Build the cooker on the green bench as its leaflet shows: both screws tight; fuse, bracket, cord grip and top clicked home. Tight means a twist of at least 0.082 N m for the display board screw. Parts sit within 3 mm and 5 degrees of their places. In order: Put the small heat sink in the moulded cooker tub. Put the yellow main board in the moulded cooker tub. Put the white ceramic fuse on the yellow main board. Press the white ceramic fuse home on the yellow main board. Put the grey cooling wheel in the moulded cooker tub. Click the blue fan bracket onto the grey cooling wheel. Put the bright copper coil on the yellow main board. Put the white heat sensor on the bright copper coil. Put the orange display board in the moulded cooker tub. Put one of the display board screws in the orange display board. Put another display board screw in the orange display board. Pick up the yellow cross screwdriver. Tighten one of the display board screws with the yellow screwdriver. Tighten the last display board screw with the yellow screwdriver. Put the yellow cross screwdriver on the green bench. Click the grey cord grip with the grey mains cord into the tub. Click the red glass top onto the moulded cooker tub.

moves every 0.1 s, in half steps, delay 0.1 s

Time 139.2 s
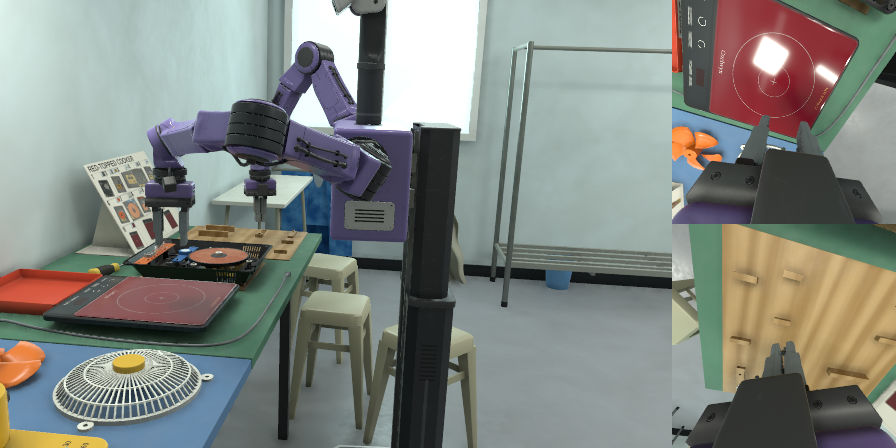C512 R439605724501600502407501464008e482479706 L416583567500600499600500507041e470516503

R426500388498458501500
R427500385498460501500
R429504384498460501500
R427504385498460501500
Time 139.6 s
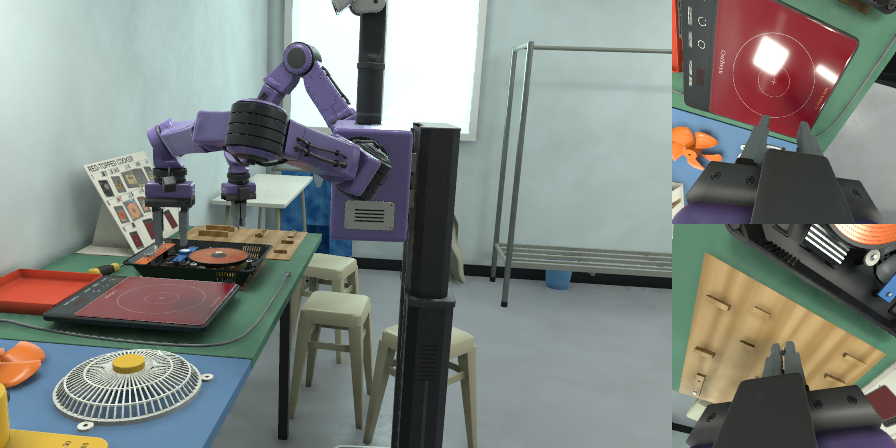C512 R428605707501600502418502443008e474480697 L416583567500600499600500507041e470516503

R426504388498460501500
R424500389498460501500
R423498390498460501500
R423498390498458501500
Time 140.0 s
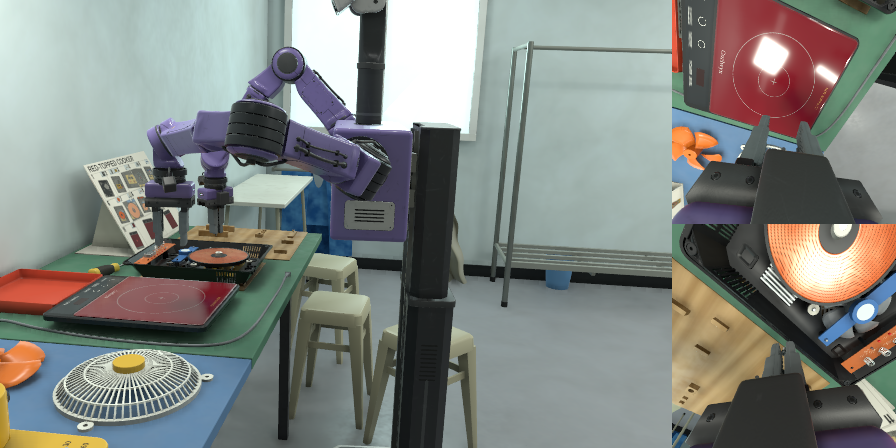C512 R415606686501600502434502425008e466484689 L416583567500600499600500507041e470516503

R424500389499460503500
R427500393499460503500
R426498395498460501500
R426496395498460501500
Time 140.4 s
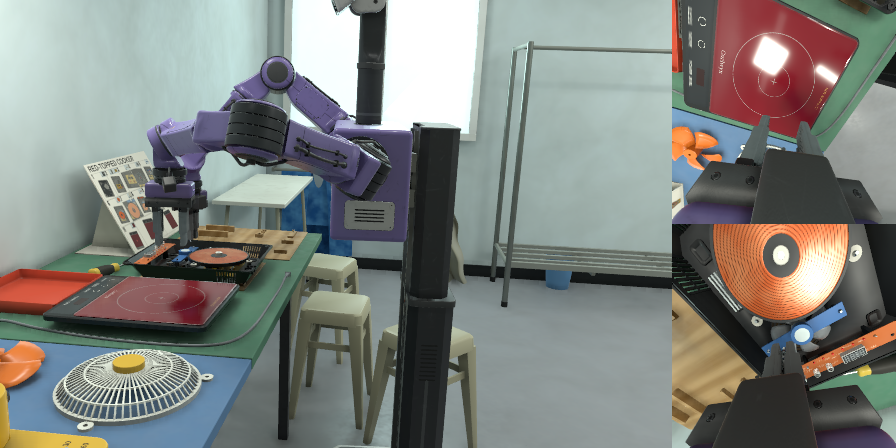C512 R399605664500600502459502409008e459491682 L416583567500600499600500507041e470516503

R424496396498460501500
R425498394499460503500
R428500394499460503500
R436502403499466503500
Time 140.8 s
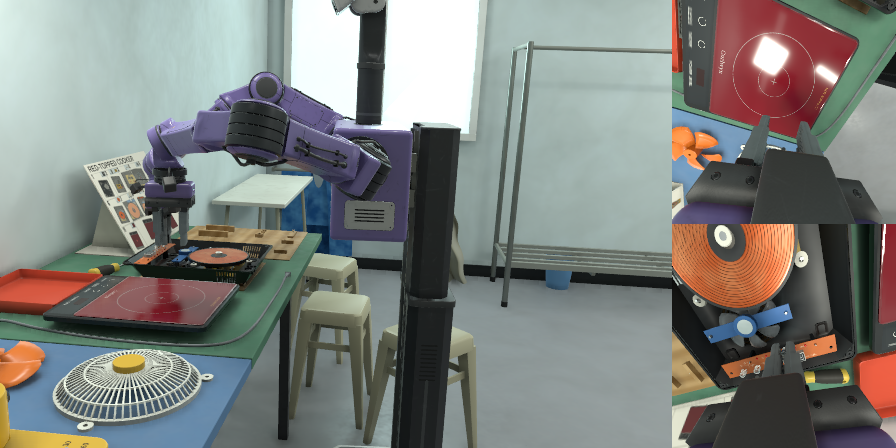C512 R386605645500600501483501401008e451503674 L416583567500600499600500507041e470516503

R444504421498472501500
R460512447498480501500
R477522470498488501500
R490526487
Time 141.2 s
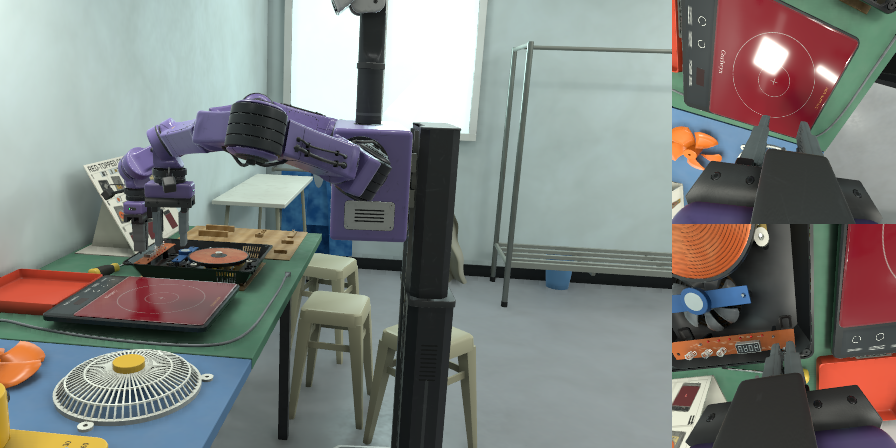C512 R377607632500600501500501400008e446517666 L416583567500600499600500507041e470516503

R497524495
R499514498501500502500
R500506500
hold
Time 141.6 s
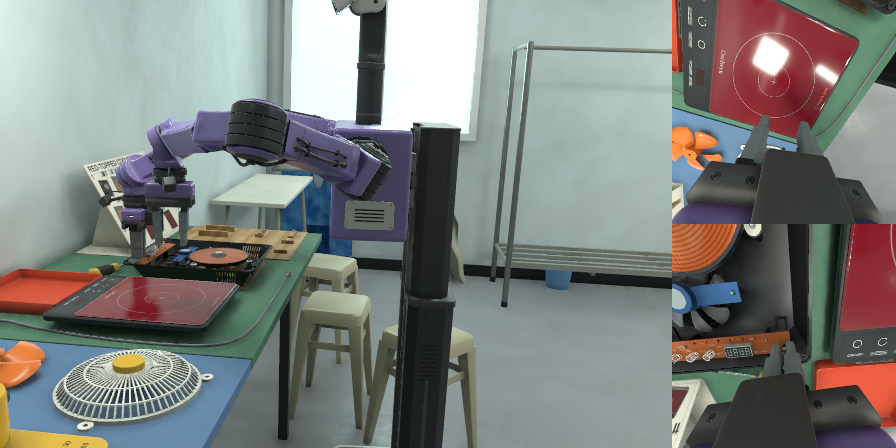C512 R376610630499600501501501400008e445521664 L416583567500600499600500507041e470516503

hold
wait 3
R503502501
R503504501
R502508499
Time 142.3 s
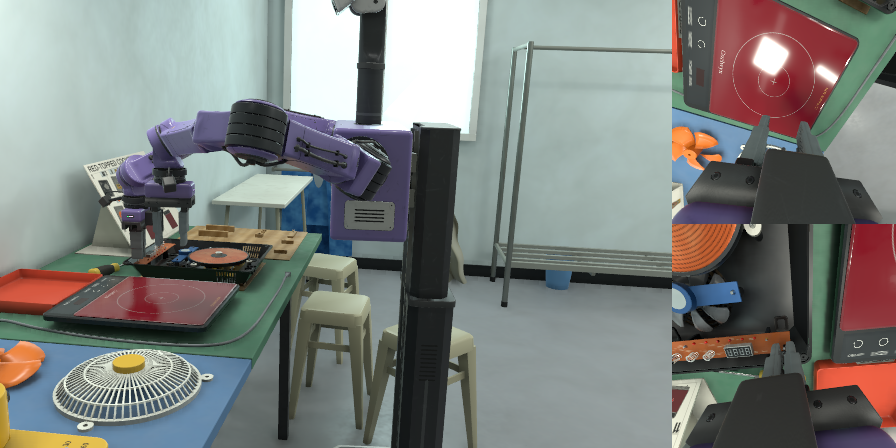C512 R376610630499600501501501400008e445521664 L416583567500600499600500507041e470516503

R502510499
R502512499
R500510500
R501508502
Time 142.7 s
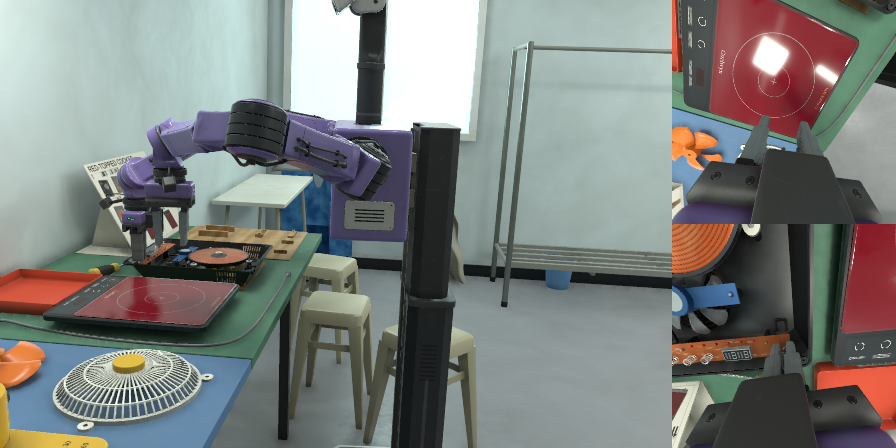C512 R377612630499600501501501400008e445522664 L416583567500600499600500507041e470516503

R500500500
hold
hold
hold
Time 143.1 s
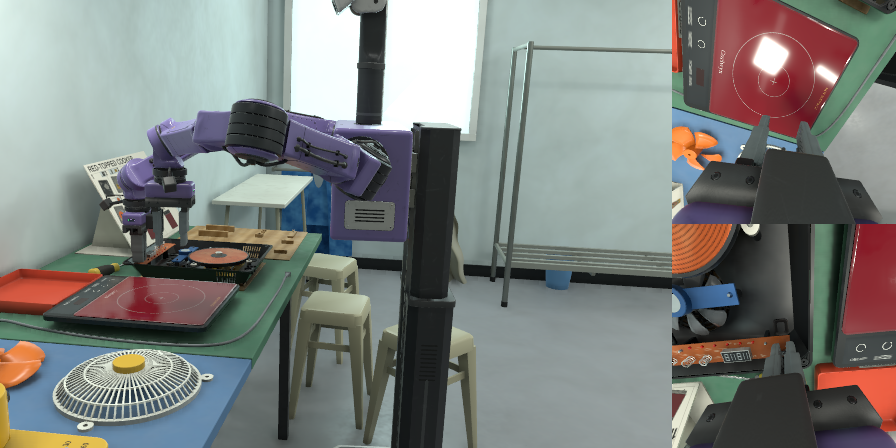C512 R377613630499600501501501400008e445522664 L416583567500600499600500507041e470516503

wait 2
R500500500500504500500
R500500500500524500500
R500500500500552500500
R499500498500588500500
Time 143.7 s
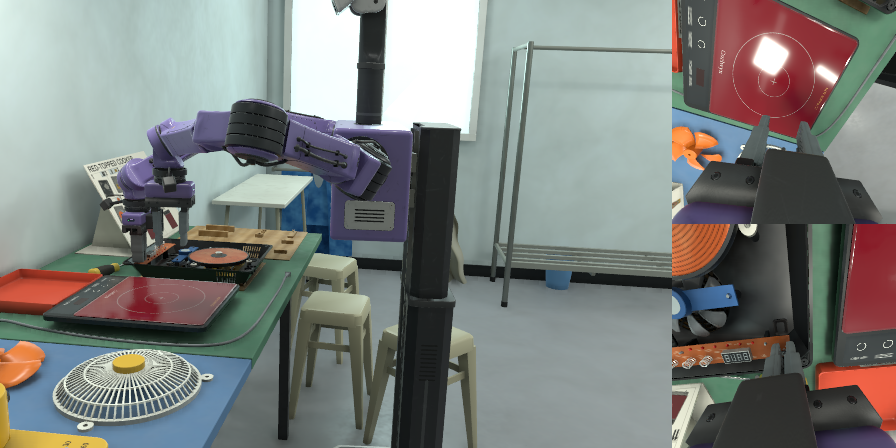C512 R377613630499600501497501400008e445522663 L416583567500600499600500507041e470516503

R499500498500616500500
R499500498500632500500
R499500498500638500500
R499500498501640502500e504498483
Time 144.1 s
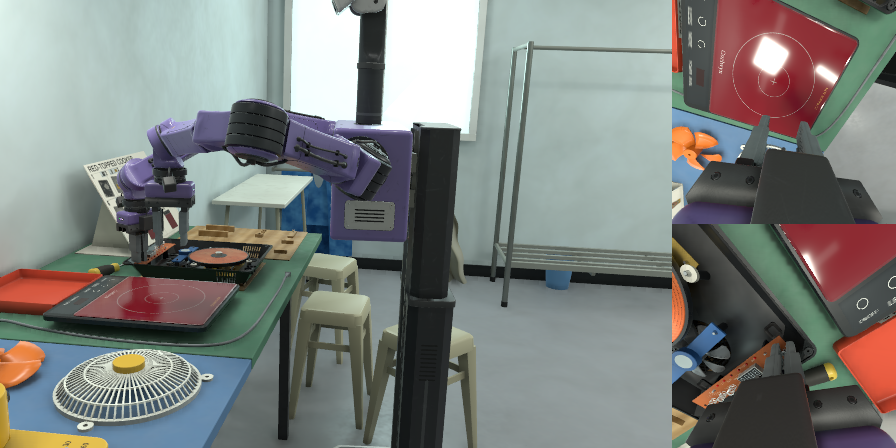C512 R377613630500600501446501416008e446522660 L416583567500600499600500507041e470516503

R497500499501640502500e500502496
R497500499500640500500
R497500499500640500500e500504500
R497500499500640500500
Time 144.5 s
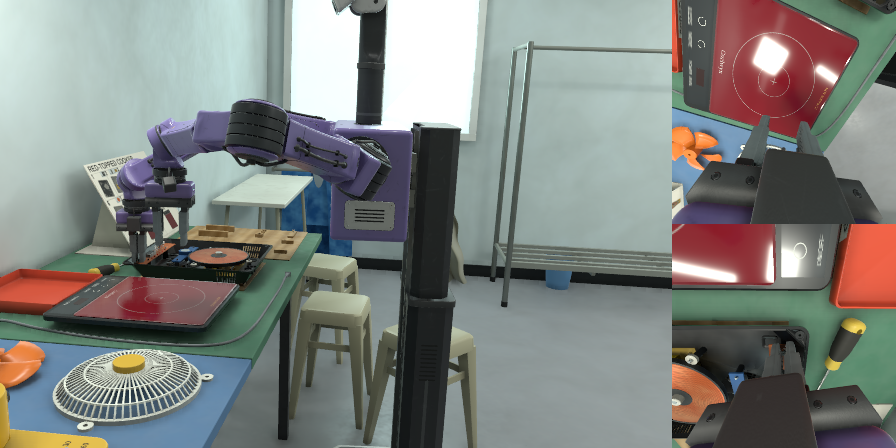C512 R376613630501600501400501499008e447522658 L416583567500600499600500507041e470516503

R497500499500640500500e498504501
R498500501500640500500e499502503
R498500501500640500500
R498500501501640502500e500500500
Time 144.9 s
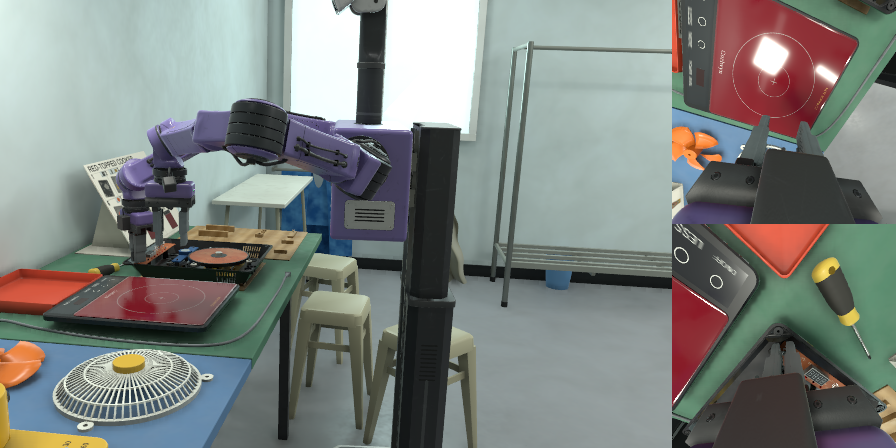C512 R376613630502600501428501569008e447522658 L416583567500600499600500507041e470516503

R498500501501640502500
R498500501501640502500e499500503
R498500501498640501500e499498506
R498500501498640501500e499498506
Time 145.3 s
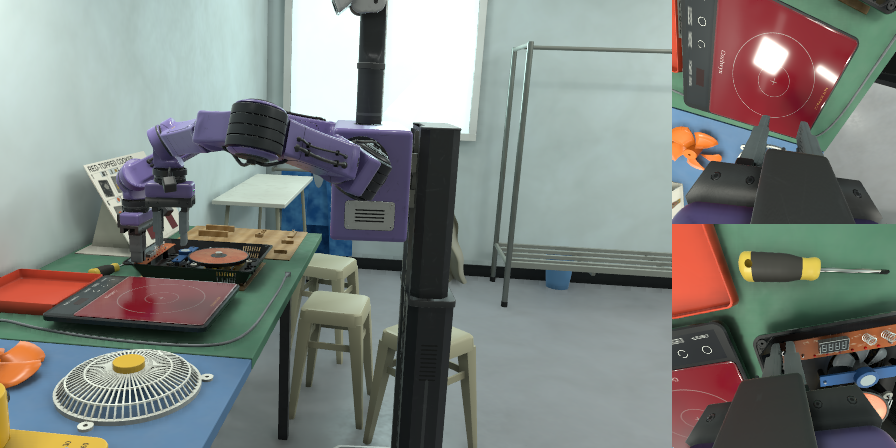C512 R376613631501600500518500598008e447522658 L416583567500600499600500507041e470516503

R498500501500642500500e503498501
R500500500500642500500e499498503
R500500500501640502500
R500500500501640502500e502496499
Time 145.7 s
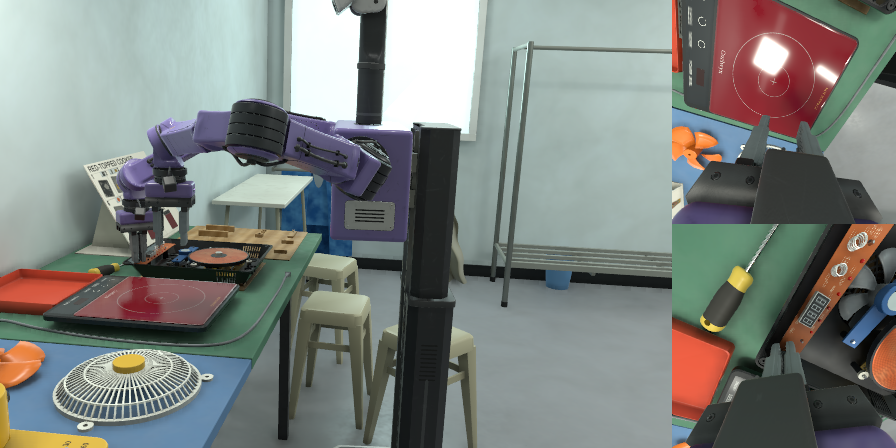C512 R376613631501600499582500558008e447522658 L416583567500600499600500507041e470516503

R500500500501632502500
R500500500500592500500
R500500500
hold
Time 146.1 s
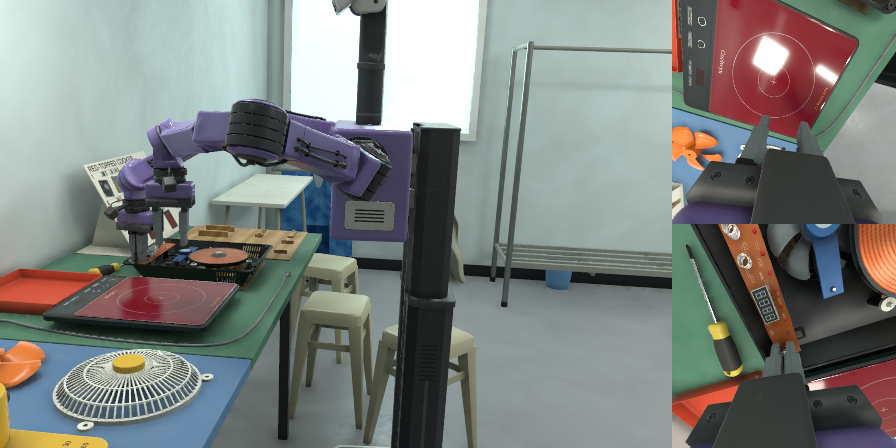C512 R376613631500600499596500472008e447522657 L416583567500600499600500507041e470516503

R500500500501502502500
hold
hold
R500500500500500500514
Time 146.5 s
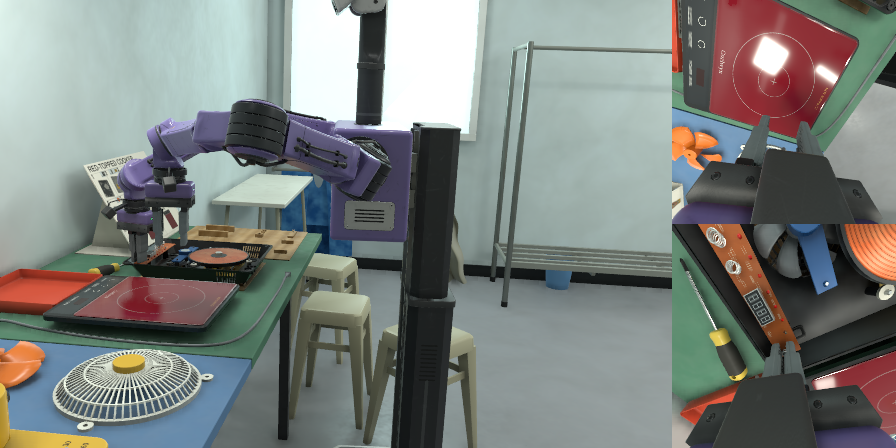C512 R376613631499600500594501466008e447521657 L416583567500600499600500507041e470516503

R500500500500500500506
hold
hold
hold
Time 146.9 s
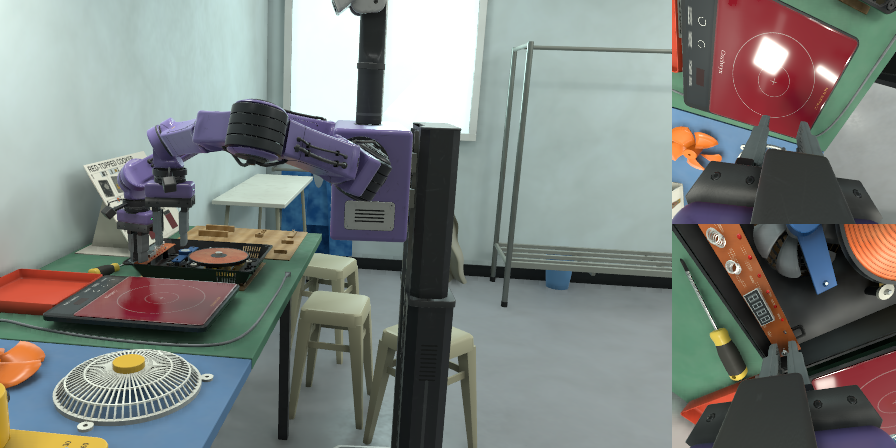C512 R376613631499600500594501466014e447521657 L416583567500600499600500507041e470516503

hold
R502480503500498500500
R505460509500494500500
R513456525500484500500
R527470544500470500500
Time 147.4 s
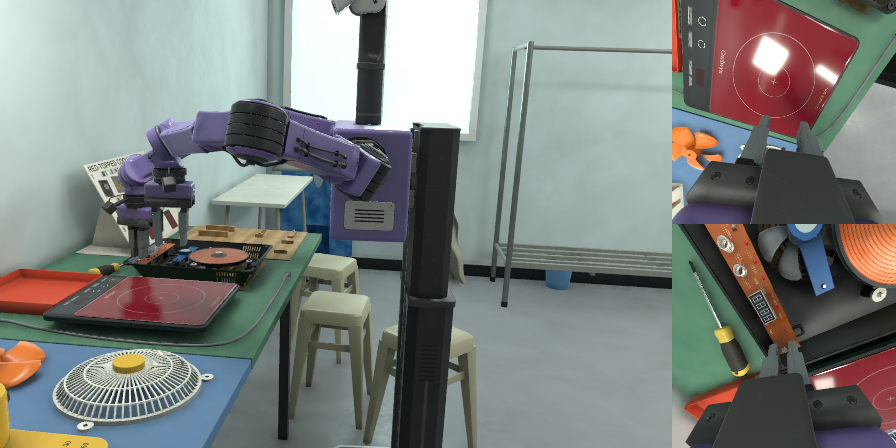C512 R377610631499600500595501467014e448519657 L416583567500600499600500507041e470516503

R545486573500450500500
R561496594499436498504
R568498606499428498500e522426585
R570500610499424498500e523436594
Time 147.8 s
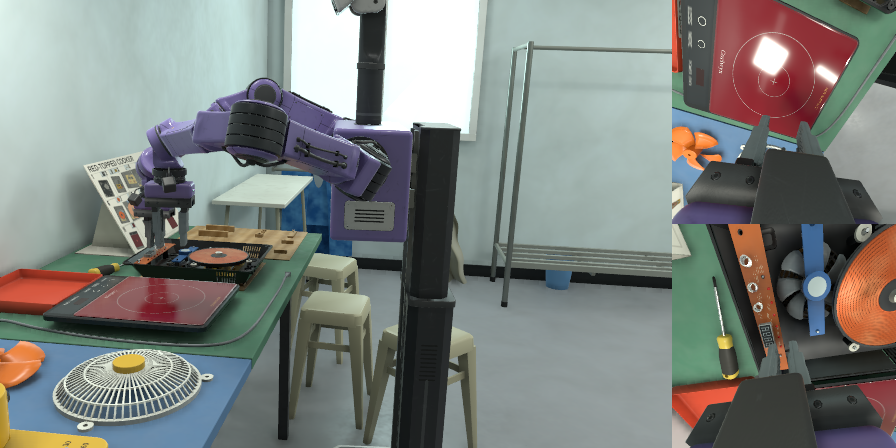C512 R385606645499600499600501499018e451506665 L416583567500600499600500507041e470516503

R570500610500422500500e526446599
R569500608502422499500
R568502606502424499500
R568502606502424499500
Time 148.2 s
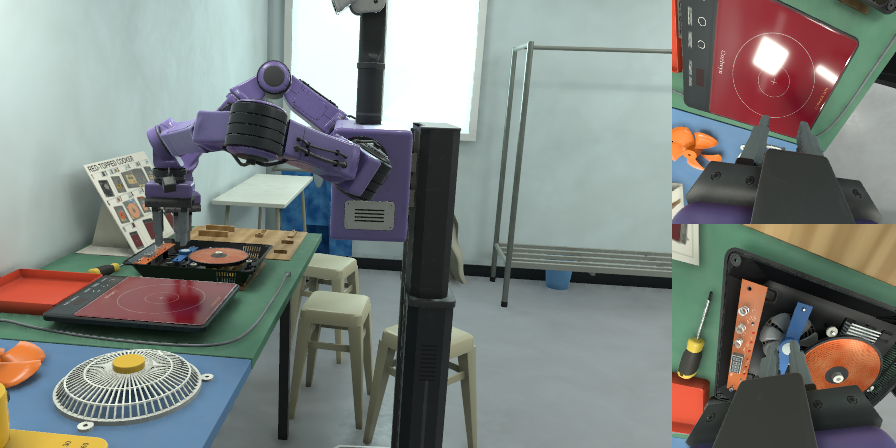C512 R398606665499600499589502546018e456495682 L416583567500600499600500507041e470516503

R571504607501424497504
R571504611501422497503e548488609
R570502614502422499500e558494612
R569500615502424499500e568500613
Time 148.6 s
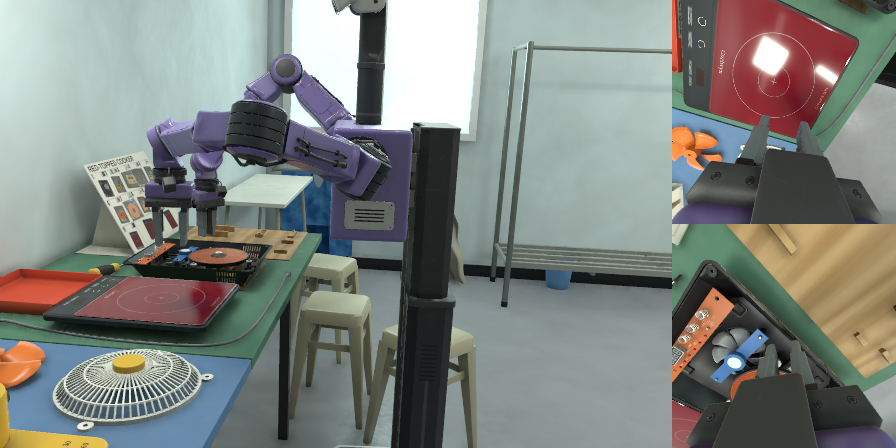C512 R410607684500600498557501582021e464490700 L416583567500600499600500507041e470516503

R569500615502424499500
R570502614502424499500
R572502613502424499500
R571504611502424499504
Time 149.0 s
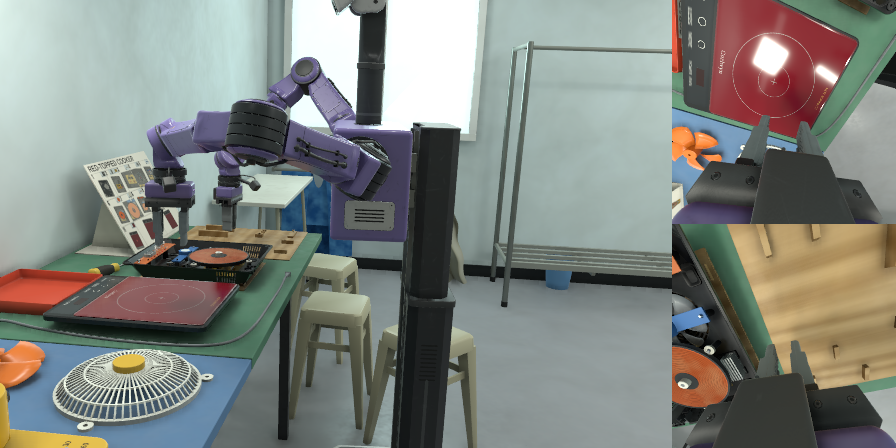C512 R423606704500600498512502599021e478491720 L416583567500600499600500507041e470516503

R571504611503424498500
R570504610503424498500e591516552
R570502610502424499500e560480505
R570502614502424499503e525452468
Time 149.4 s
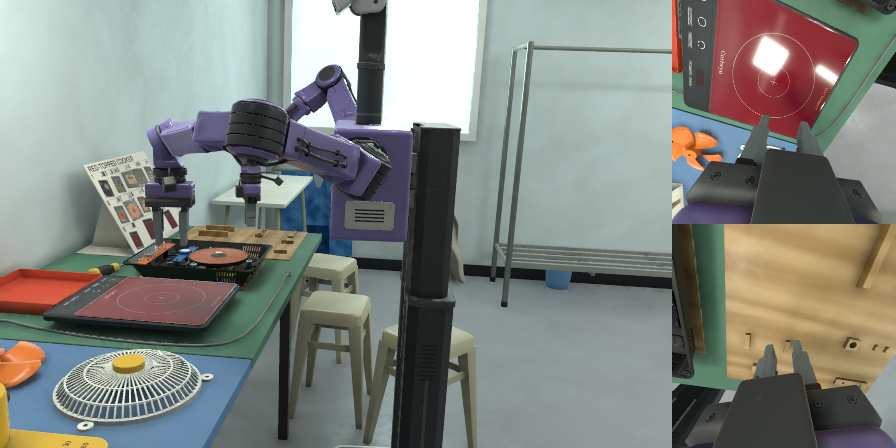C512 R436607723500600499464501593025e496495735 L416583567500600499600500507041e470516503

R571500618503424498500e503442451
R572500620504424500500e497458457
R571498618503422501500e499474472
R569498615503422501503e502488487
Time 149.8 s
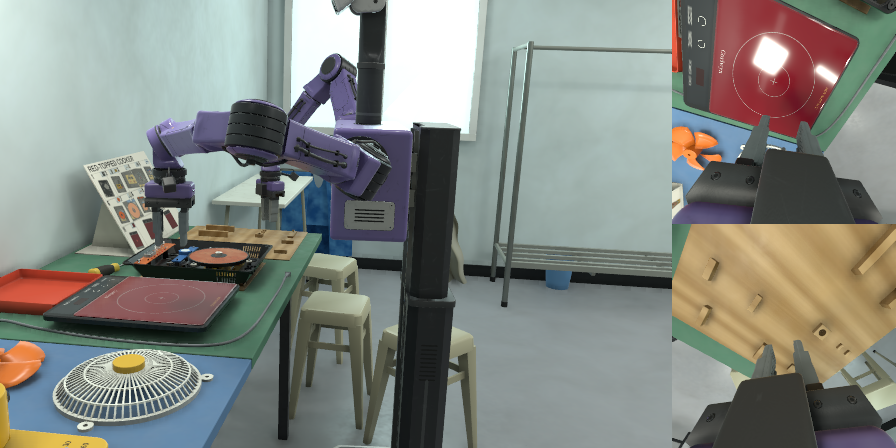C512 R449607743501600499425501566028e499487729 L416583566500600499600500507041e470516503

R566498610502424499500e503498501
R561500603502428499500e504508510
R551506586502440499500e504514514
R540514565502452499500e501518516
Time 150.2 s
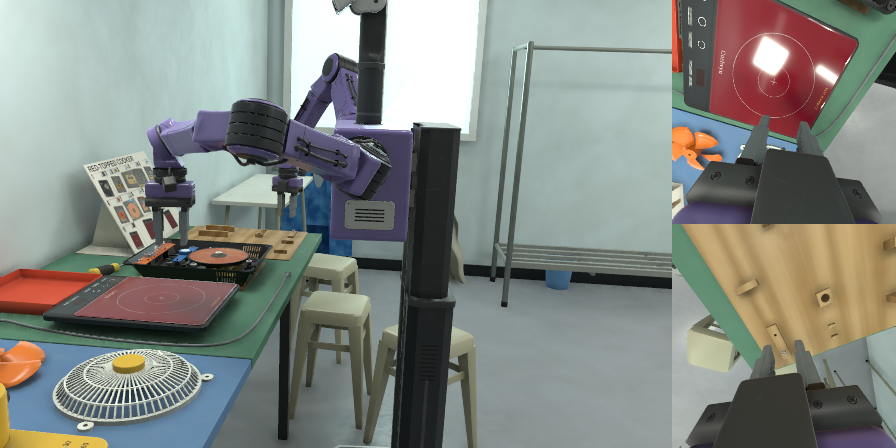C512 R460607763501600500403501526031e500486728 L416583567500600499600500507041e470516503

R523530537500470500500e486520516
R512540519500484500503e473522514
R504540507e470520509
R501530502e477514505
